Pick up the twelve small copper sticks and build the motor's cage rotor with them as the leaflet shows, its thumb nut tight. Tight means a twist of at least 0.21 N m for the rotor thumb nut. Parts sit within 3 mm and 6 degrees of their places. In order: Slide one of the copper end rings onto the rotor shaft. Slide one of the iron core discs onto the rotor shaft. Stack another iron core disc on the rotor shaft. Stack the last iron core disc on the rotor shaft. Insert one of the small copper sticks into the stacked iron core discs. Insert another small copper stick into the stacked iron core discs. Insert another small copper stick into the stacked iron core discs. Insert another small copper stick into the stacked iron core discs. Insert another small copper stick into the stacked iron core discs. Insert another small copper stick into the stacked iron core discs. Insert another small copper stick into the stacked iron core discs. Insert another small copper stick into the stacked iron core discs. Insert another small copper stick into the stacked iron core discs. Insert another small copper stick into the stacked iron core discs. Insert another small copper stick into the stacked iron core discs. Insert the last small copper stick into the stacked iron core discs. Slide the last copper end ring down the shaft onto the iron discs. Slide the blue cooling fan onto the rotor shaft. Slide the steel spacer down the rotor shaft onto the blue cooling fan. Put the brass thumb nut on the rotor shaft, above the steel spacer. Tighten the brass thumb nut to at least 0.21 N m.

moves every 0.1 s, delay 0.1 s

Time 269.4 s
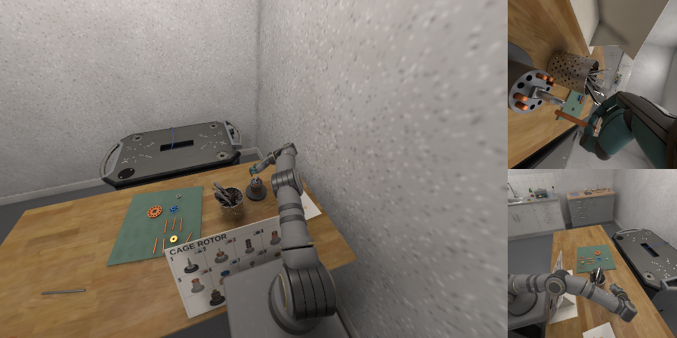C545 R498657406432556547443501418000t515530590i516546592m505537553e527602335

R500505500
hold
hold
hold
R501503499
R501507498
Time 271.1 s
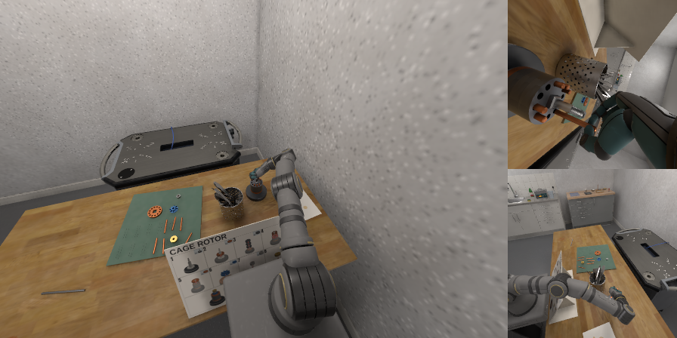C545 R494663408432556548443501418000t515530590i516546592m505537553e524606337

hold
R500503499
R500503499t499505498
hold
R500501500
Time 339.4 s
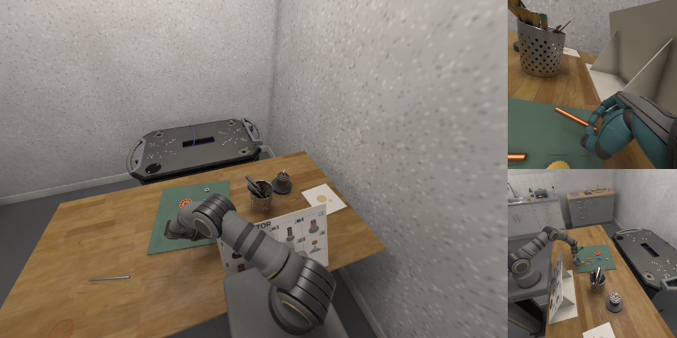C545 R460693338516590541596495472000t515531590i516546592m506538552e477597305

R502487503500498499500
R505475507499496499500
R513462519498491496500
R522455531497485494500
R529452541497480491500
R532451545496477490500
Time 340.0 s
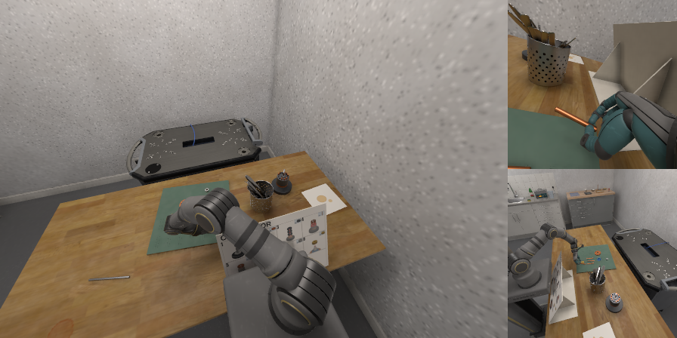C545 R464683344515590540598491482000t515531590i516546592m506538552e482586306

R531453544496476490500
R530455542496475490500
R528458539496475490500
R526461535496474490500
R523464532496474490500
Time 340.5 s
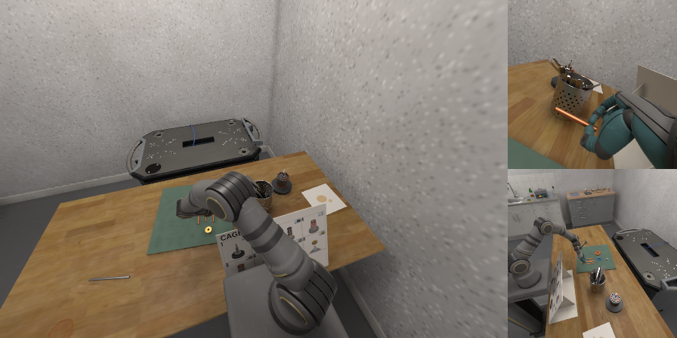C545 R475666360514591540597479515000t515531590i516546592m506538552e491573305

R523466530496474490500
R523468528497475489500
R524470527497475489500
R525473526498475488500
R527475526498475488500
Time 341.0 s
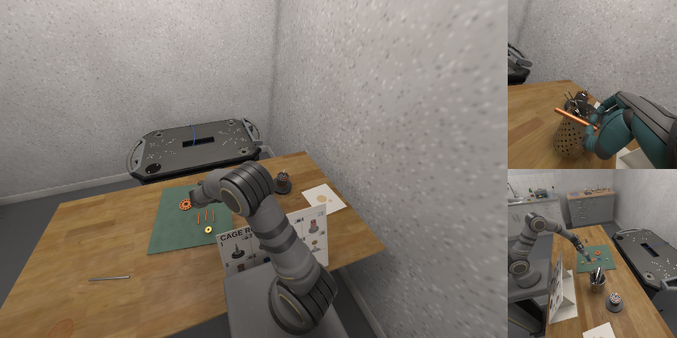C545 R483653371513591540583468547000t515531590i516546592m506538552e500564302

R528478525499475487500
R529480524499476486500
R529483523500477485500
R529486522501477484500
R528489521502478483500
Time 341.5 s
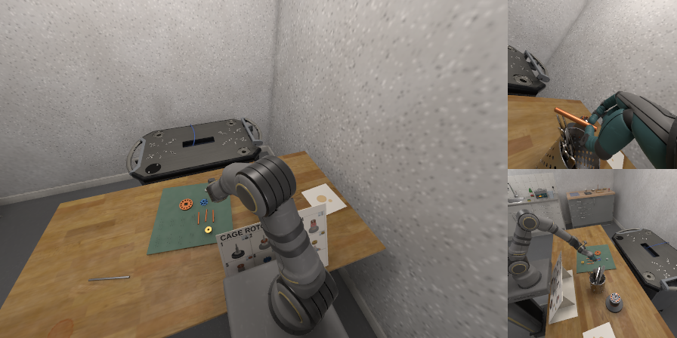C545 R494645380516589543557456569000t515531590i516546592m506538552e508558298

R527491520502479482500
R525494519502480481500
R523496519502480481500t502505498i501495497
R523498518503480481500
R522498517504481481500
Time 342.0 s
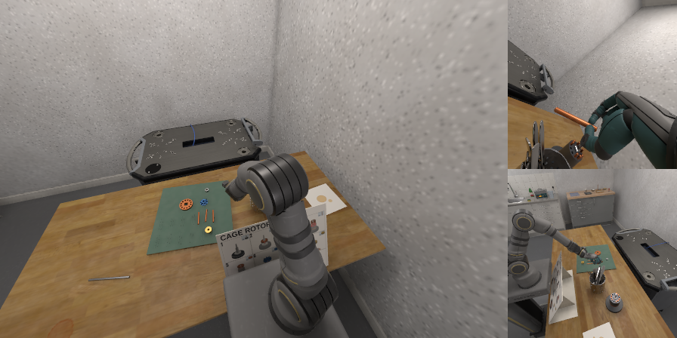C545 R503643388523583551524445580000t515531590i516546592m506538552e511557299

R521498516504481480500
R520497516504481480500
R520496515503480480500
R520494514503480481500
R520492513503479482500
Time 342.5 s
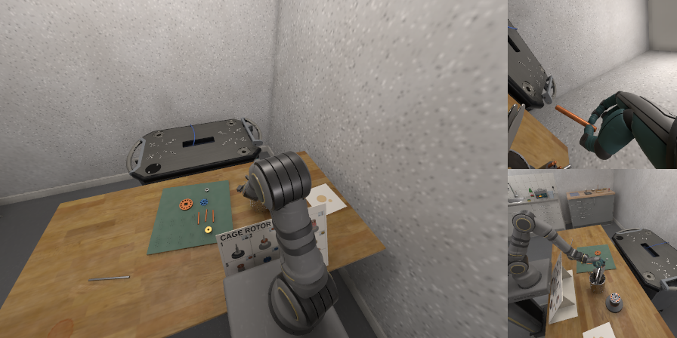C545 R511641394530573561489439578000t515531591i516546591m506538552e514558301

R519491512503479482500
R519490512504478483500
R520489512504478483500
R523489512504478484500
R526490511503477484500
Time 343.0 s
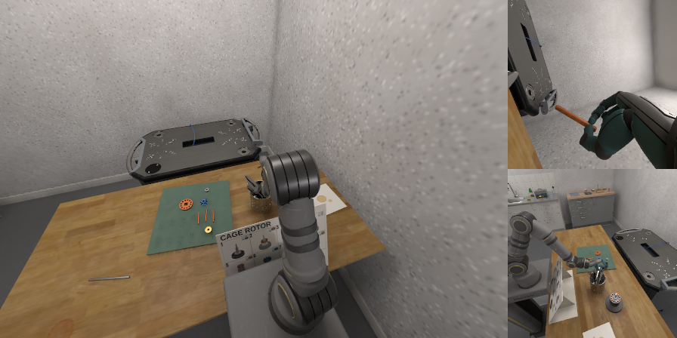C545 R518637399527563573454442568000t516531591i517546591m506538552e519557303

R529493510503477485500
R533495510503476485500
R535498510503476485500
R535501510504477485500
R534507511504478483500
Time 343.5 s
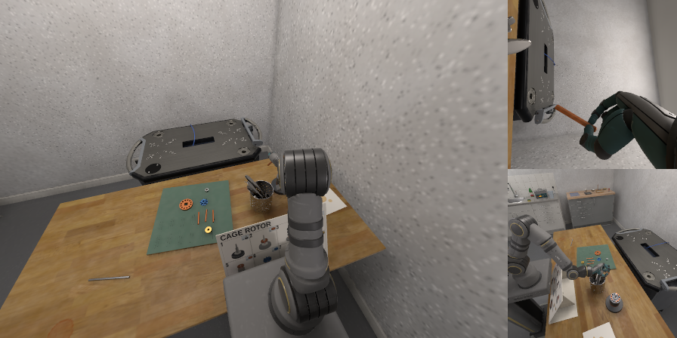C545 R529634404516555582426452547000t516531591i517546591m506538552e526560308

R532511512504479482500e512522528
R530515513504480481500e510526529
R528517513505480481500
R525519513505480481500
R522522512505480481500
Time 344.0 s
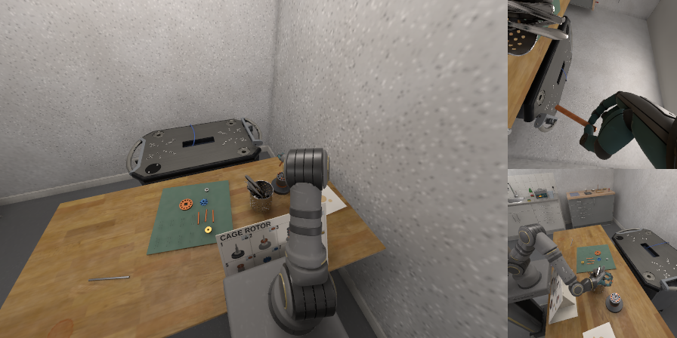C545 R540639409505547588407470522000t516531591i517546591m506538552e531569319

R519524511504480481500
R515527510504480482500
R512533508503482484500
R509539506502485487500
R506541504501490492500
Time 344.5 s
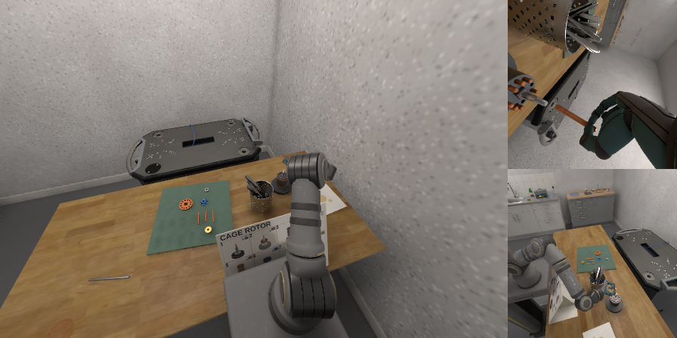C545 R547648413493543590400492496000t516531591i517546591m506538552e536582327

R503537502
R501526500
R500515500500499499500
hold
hold
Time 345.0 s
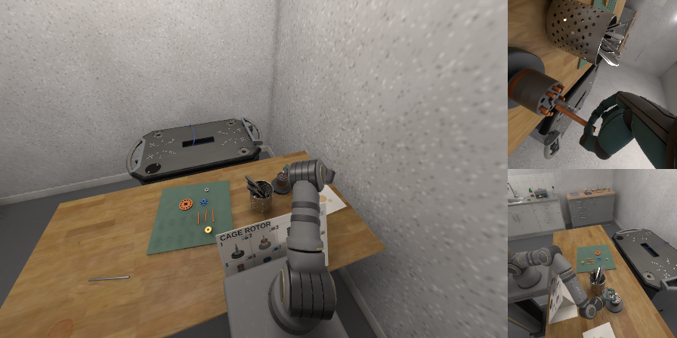C545 R548660413489543590401497489000t516531591i516546591m506538552e538589331

hold
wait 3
R499499499
hold
hold
hold
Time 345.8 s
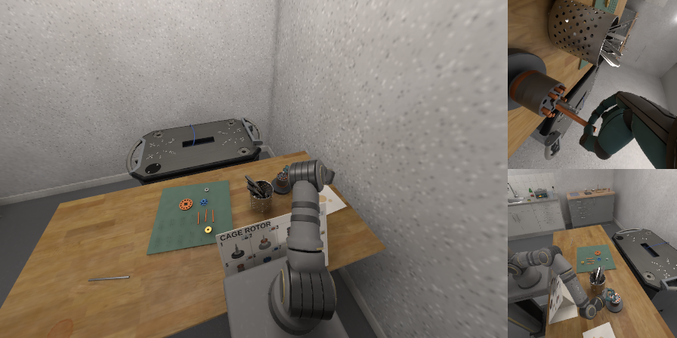C545 R547660413489543590401498488000t516531591i516546592m506538552e538589331

hold
R502503502
R503506503
R503510503
R501512501
R500511500
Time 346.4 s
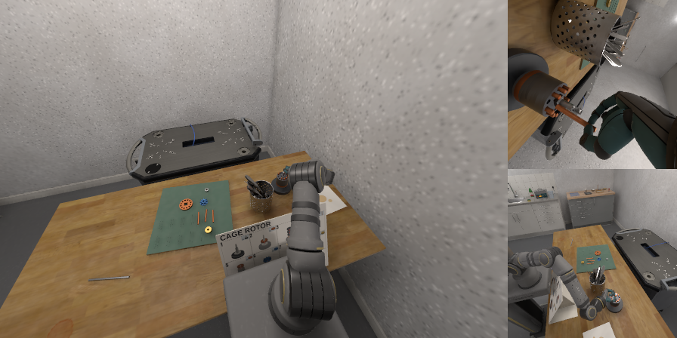C545 R548662414489543590401498488000t516531591i516546592m506538552e538591331

R500509500
hold
hold
hold
hold
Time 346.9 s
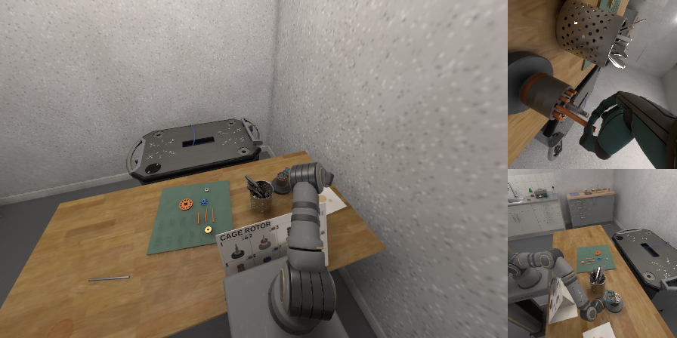C545 R548665414489543590401498489000t516531591i516546592m506538552e539593332

R499500500
R499501500
R499502500
R500503500
R500503500
R500503500
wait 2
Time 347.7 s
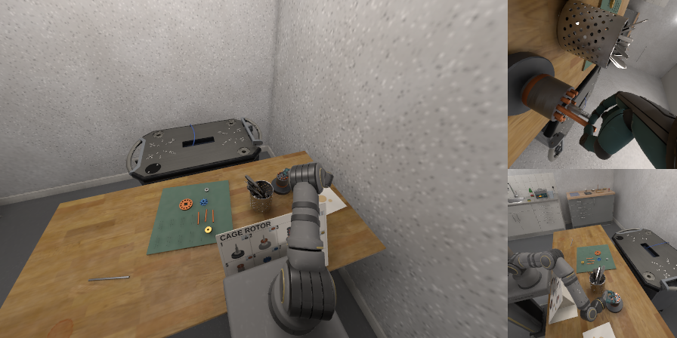C545 R548666414489543590401498488000t516531591i516546592m506538552e539593332

hold
hold
R500501499501500500500
R500502498503500499500
R499503498504500498500
R499504498504500498500
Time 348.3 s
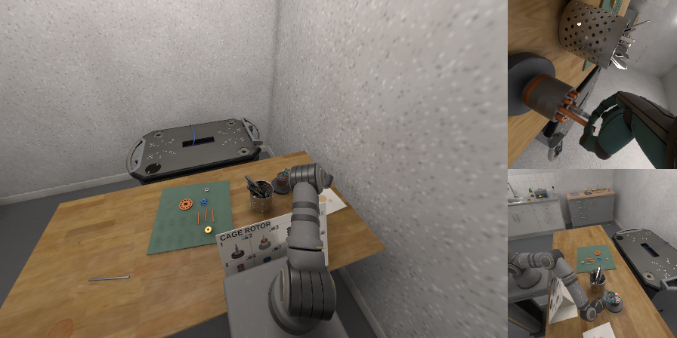C545 R548666413489541591401499488000t516531591i516546592m506538552e539593332

R499508498503500498500
R499514498502500499500
R500519499
R500522500501500500500
R500517500
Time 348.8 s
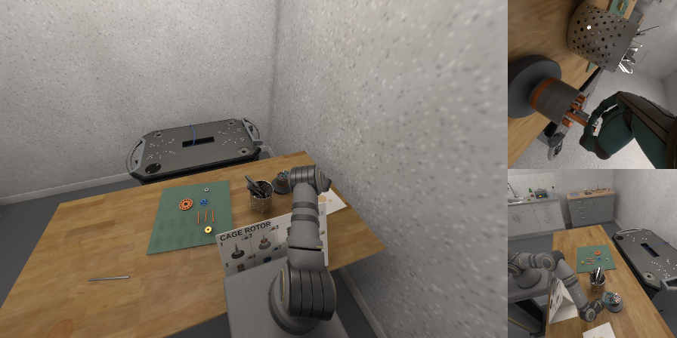C545 R548671413489538592401501488000t516531591i516546592m506538552e540597333

hold
hold
R500501500
hold
hold
Rt501504498i500497498
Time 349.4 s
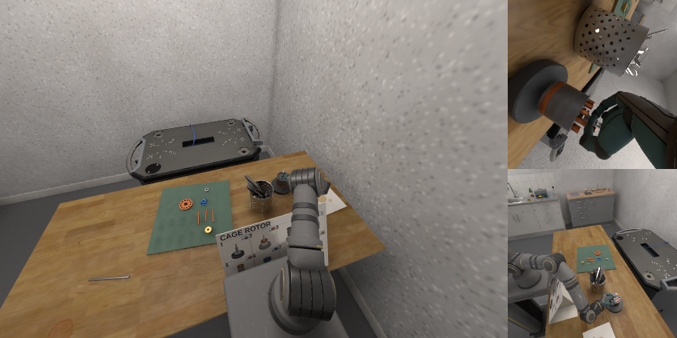C545 R548674413490538592401501488000t516531591i516546592m506538552e540599333

Rt500501499i500499499
Rt500499500i500501500
Rt500498500i500501500
Rt500497500i500502500
Rt500497500i500503500
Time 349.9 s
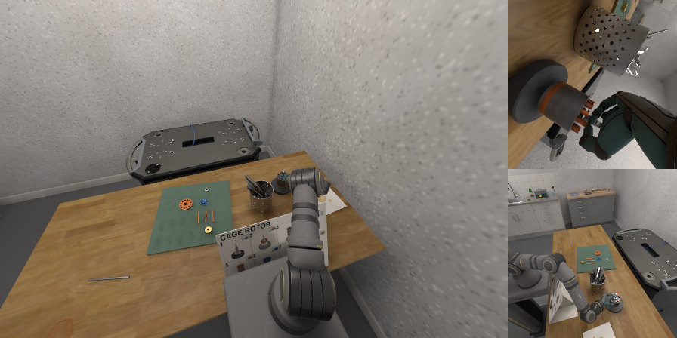C545 R548674413490538592401501488001t516529591i516547592m506538552e540599333

Rt499496500i499506500m500499504
Rm500498506
Ri499504500m500499507
Ri499502500m500500506
R500499500
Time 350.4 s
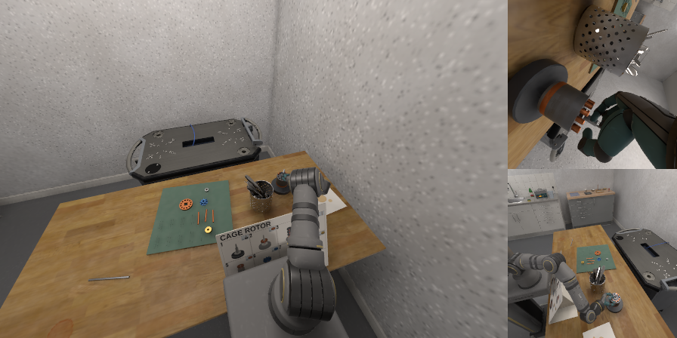C545 R548674413490538592401501488007t515525591i515554592m506536559e540599333

R500493500m500500503
R500486500
R500476500
R500470500
R500469500
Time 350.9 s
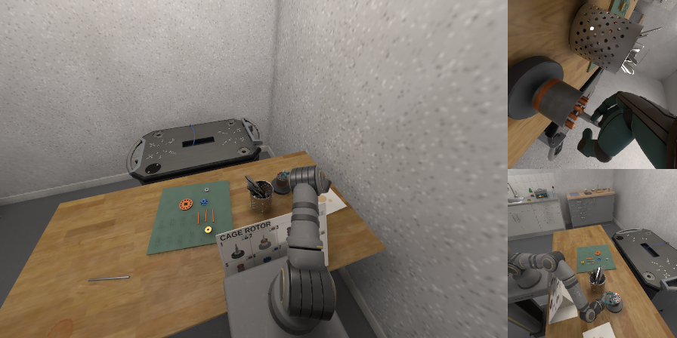C545 R548669413490538592401501489008t515525591i515554592m506536562e539595333

R500472500
R499481500
hold
hold
hold
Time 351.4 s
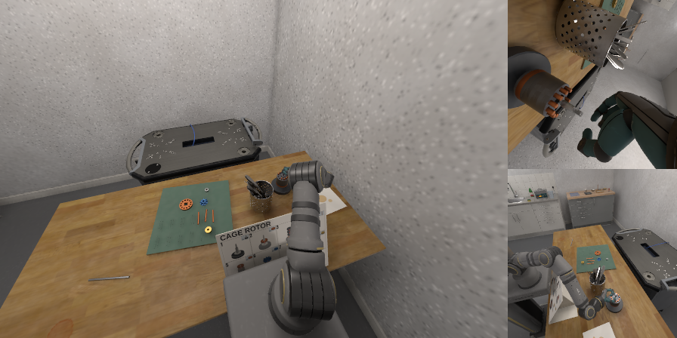C545 R547662413490538592401501488008t515525591i515554592m506536562e538590331

hold
R492492498497500503500t500502500i500498500
R484485496495500506500t500502499i500498499
R478478494493500508500t500502500i500498500
R477478494493500508500t500501499i500499499
R483483495494500506500t500503499i501497499m500500498
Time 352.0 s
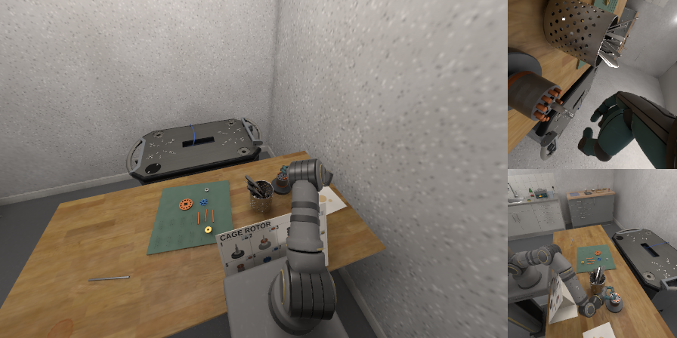C545 R543657412488542590401495489005t515527590i515552591m506536562e536585329

R490490498t499500500i500500501m499500500
Rt500499500i500499500
Rt500499501i500501501m500500501
Ri500501500
hold
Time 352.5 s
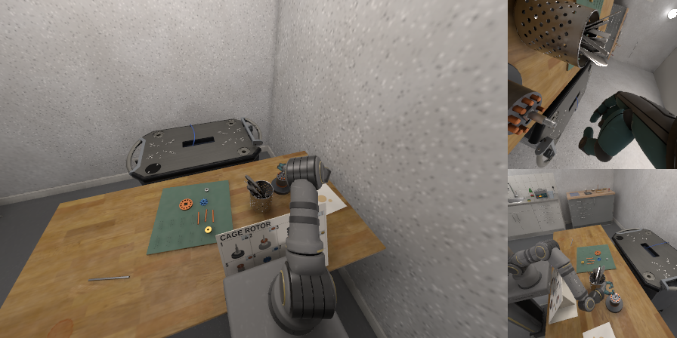C545 R540654411486545588401490489005t515527591i515552592m505536562e534583328

B500501500
R500500500 B500509500
B500523500
B501533500
B501531500
B500517500
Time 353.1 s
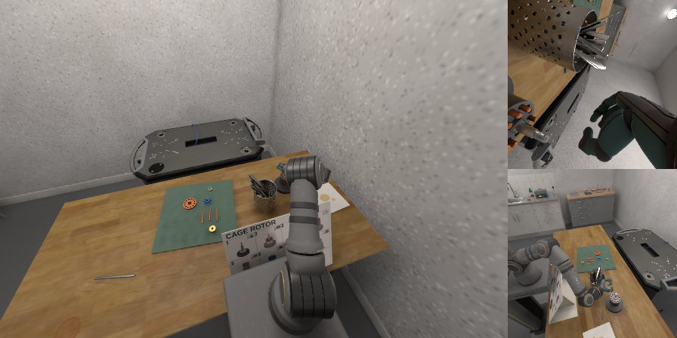C545 R529654407485545588401490489005t515527591i515552592m505536562e524583324

hold
hold
hold
hold
hold
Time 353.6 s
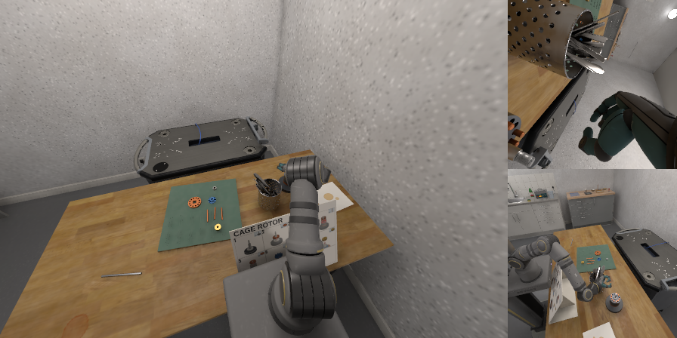C545 R535653415485545588401490488005t515527591i515552592m505536562e531581332

hold
R496499499499503502500
R491498497497507504500
R485496495495513507500
R481494493493517510500
R477494491492520512500
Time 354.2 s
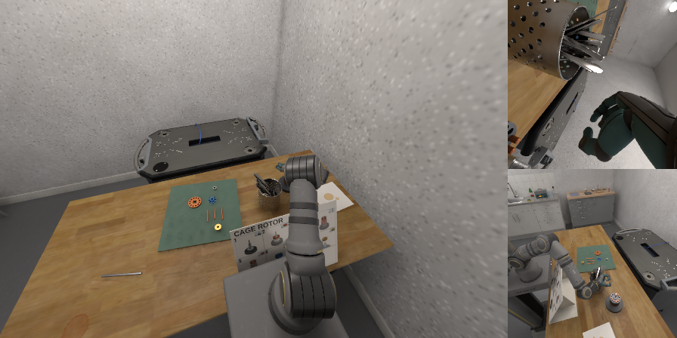C545 R533652414490547588401486496005t515527591i515552592m505536562e529577330

R475493491491521513500
R474493490491522513500
R475493491491522513500
R475493490490522513500
R475493491490522513500
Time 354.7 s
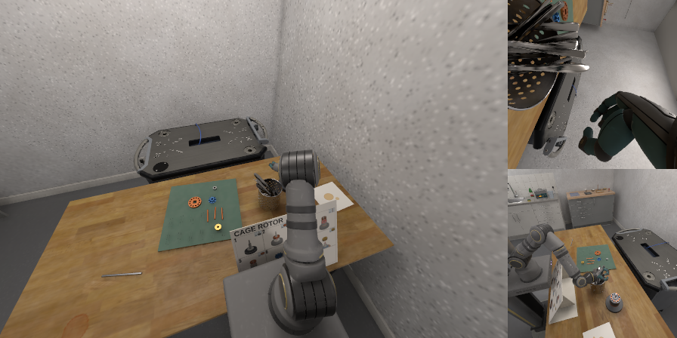C545 R524650410505556583408471525005t515527591i515552592m505536562e523568322

R476493491490522513500
R477493491491522513500
R478492490491522514500
R479492490491522514500
R480491490491521515500
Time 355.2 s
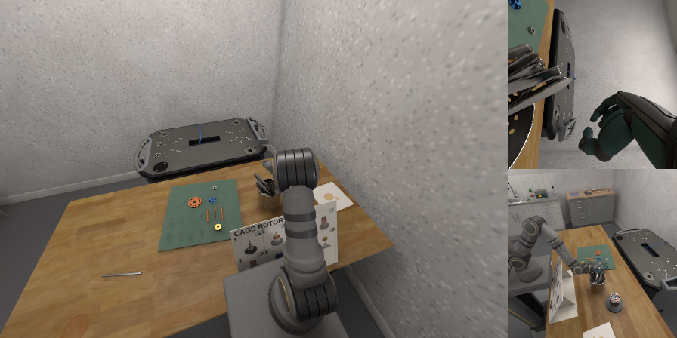C545 R518649401517568571426461555005t515527591i515552592m505536562e519562309

R481492491491521515500
R483492491491521515500
R483494491492521516500
R484495491493520517500
R485497492494520517500
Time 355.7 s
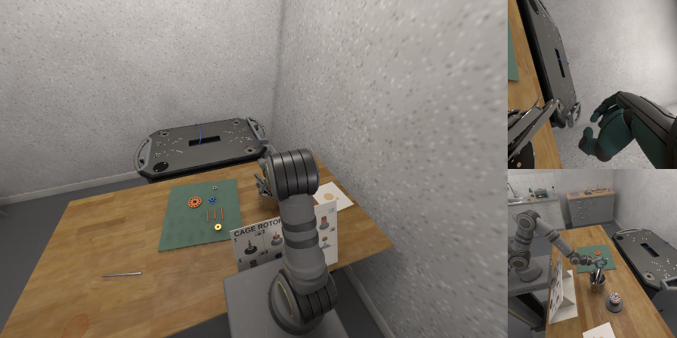C545 R511647397521579558453456577005t515527591i515552592m505536562e515558302

R486498492494520518500
R486500492495520518500
R486501492496520519500
R486502492497520518500
R485503491497521517500
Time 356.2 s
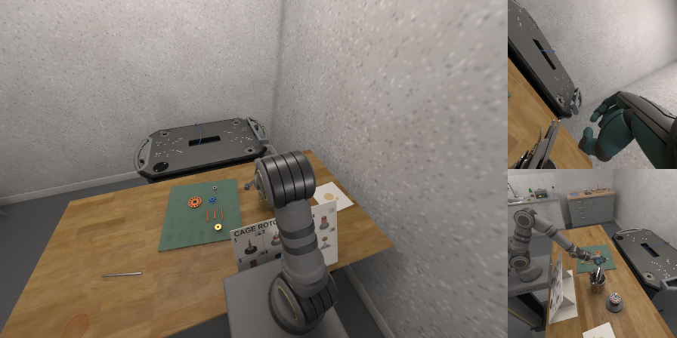C545 R505647394514587547485455588005t515527591i515552592m505536562e512557298

R484504490497521516500
R482504489498522515500
R481504488498523514500
R479506486499524513500
R478508483499525513500
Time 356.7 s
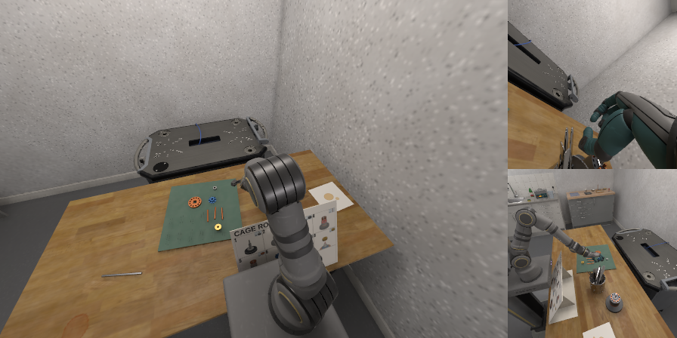C545 R499648390508590542519457588005t515527591i515552592m505536562e506558296

R475512481500525512500
R473516478500525512500
R470521475501525511500
R468526472502525511500
R466531469504525511500
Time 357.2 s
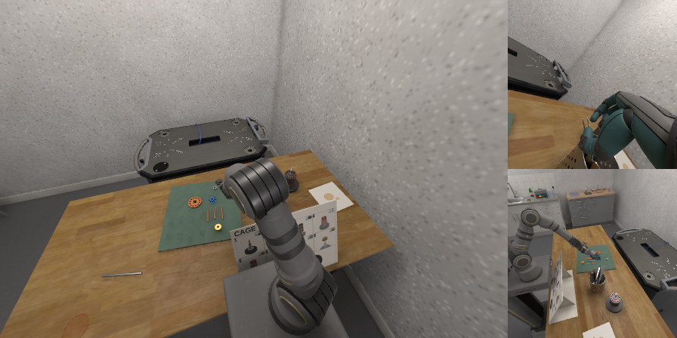C545 R489653382507591540553463576005t515527591i515552592m505536562e498562297

R463535467505525512500
R459538466505524512500
R455541464505524513500
R451542464503523513500
R448543463502522514500e465541501
